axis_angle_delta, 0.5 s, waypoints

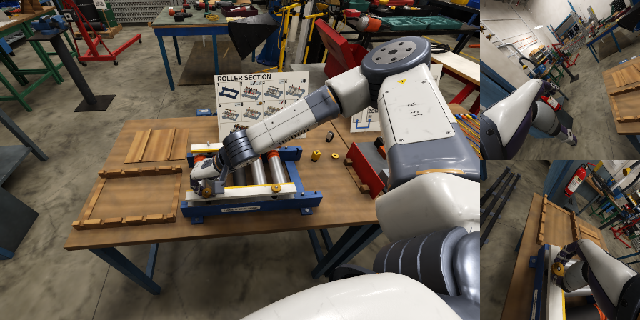R 490 -113 134, 0 0 -100, 71 71 0, 23, tips 15 28 124, 24 66 125, 6 66 125, -10 43 56, -22 42 51. L 440 394 485, 42 0 -91, -91 0 -42, 96, tips 15 12 123, 21 -106 124, 4 -106 125, -13 -107 122, -28 -104 102. Base. Camera 121 -38 656, 61 -31 -72, -45 -89 0

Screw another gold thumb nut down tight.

right position: 0.1 0.0 0.0; rotation: 0.00 -0.01 -1.00 51.1; gripper: 0.8; thumb: 0.2 1.6 -0.5; index: -0.1 -0.7 -0.2; middle: 0.0 -0.6 -0.2; ring: 0.0 0.0 0.0; little: 0.1 -0.1 0.0
left position: 0.1 0.1 -0.1; rotation: -0.83 0.41 0.39 0.1
base: 0.0 0.0 0.0
